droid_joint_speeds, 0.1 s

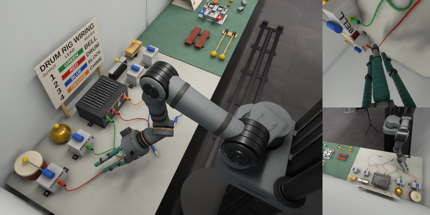R joints -68 73 70 126 -22 -78 98, 535 301 91, 57 59 -57, -39 -42 -82, 34. Torso joints 830. Base. Camera 223 520 980, 22 -53 -82, -89 -46 7

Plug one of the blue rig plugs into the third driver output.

[0.84, -0.20, -0.01, -0.05, -1.37, 0.46, -0.34, 0.74, 0.000, 0.000, 0.000, 0.00]
